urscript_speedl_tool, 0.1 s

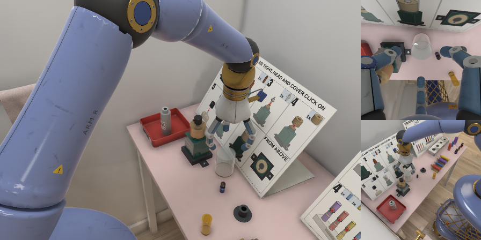R 127 510 526, -1 100 0, -4 0 -100, 80, tips 0 -48 147, 41 24 147, -41 24 147. Base. Camera 641, 0 64 77, 100 1 0

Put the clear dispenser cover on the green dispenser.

speedl(in_tool([0.003, 0.000, 0.051, 0.00, 0.00, 0.00]), a=5)
rq_move(111)
set_thumb([0.000, 0.000, 0.000])
set_index([0.000, 0.000, 0.000])
set_middle([0.000, 0.000, 0.000])
set_base([0.000, 0.000, 0.00])
